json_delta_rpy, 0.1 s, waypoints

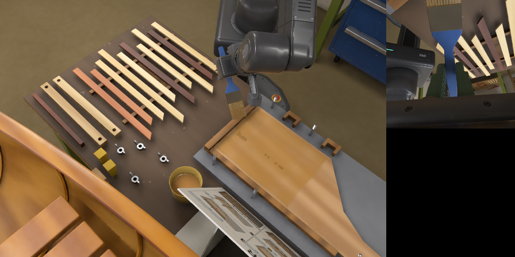R 433 -78 163, -50 -26 -83, 45 -89 1, 15. Base. Camera 1040 -97 846, -52 -6 -85, -14 99 2

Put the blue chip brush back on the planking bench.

{"arm": {"position": {"x": -32.4, "y": 15.7, "z": -50.0}, "rotation": {"roll": 7.0, "pitch": -13.1, "yaw": -33.8}, "grip": 0.00}, "base": {"forward": 0.3, "left": 0.5, "turn_left": 0.0}}
